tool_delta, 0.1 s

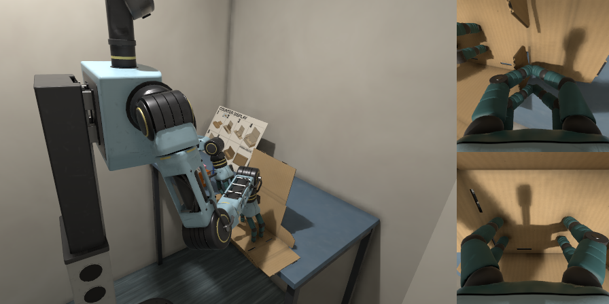R 108 639 805, 8 100 5, -60 0 80, 91, tips 18 -53 131, 19 54 130, -19 51 132, -19 -51 131. L 44 611 977, 35 92 -19, -50 35 79, 0, tips 18 4 129, 19 -5 131, -19 -4 130, -19 5 130. Base. Camera 1457, 2 39 92, 100 -6 0

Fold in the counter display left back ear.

R501499508500499500496t500502500i500497501m500500500r500500500 L509466507500500500501t501472478i500543459m500542460r500458461 B500500500
